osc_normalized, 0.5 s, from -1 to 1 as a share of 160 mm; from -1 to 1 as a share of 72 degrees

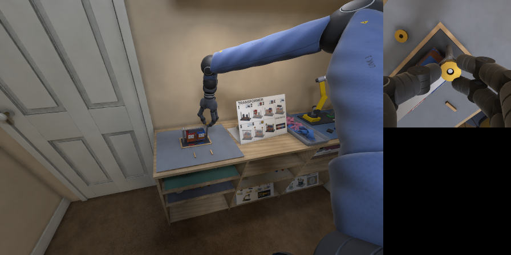R 801 -268 159, 0 0 -100, -74 -67 0, 15, tips 0 -18 175, 15 20 178, -15 17 177. Camera 143 -24 630, 79 -17 -59, -21 -98 0

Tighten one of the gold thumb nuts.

[0.021, -0.015, 0.000, 0.000, 0.002, -0.752, 1.00, 0.000, 0.000, 0.000, 0.000, 0.000, 0.000, 0.000, 0.000, 0.000]
